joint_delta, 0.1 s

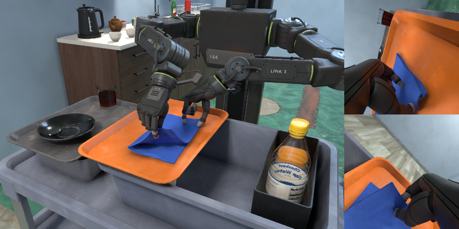R joints 94 6 -98 56 65 -63 57, 692 3 952, 3 -3 -100, 100 3 3, 0, tips 11 34 103, 16 45 104, 6 38 53, -9 36 47, -18 35 43. L joints 79 40 -85 110 67 -46 -25, 528 26 917, 50 0 -86, 0 100 -1, 21, tips 13 -16 104, 12 -62 105, 5 -37 62, -8 -34 55, -17 -33 50. Torso joints 664. Camera 1193 320 1291, -79 -43 -43, -48 88 0

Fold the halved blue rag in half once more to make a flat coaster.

R498498500497499502499500t504517492i502485492m500500501r500500500l500500500 L499500500500500501500499t501501500i500500500m500500500l500500500
